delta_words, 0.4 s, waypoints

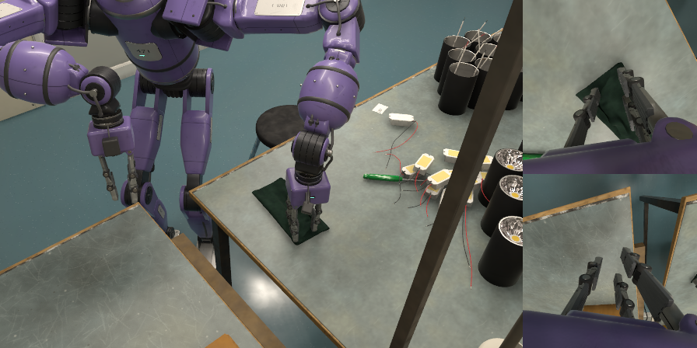R -315 806 817, 6 97 -25, 97 0 24, 30. L 109 940 830, 0 100 0, -99 0 -15, 40. Camera 965, 0 68 73, 100 0 0

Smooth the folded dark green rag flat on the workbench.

R right 0 ccw 1 close 2 L right 10 down 2 away 2 cw 1 open 25
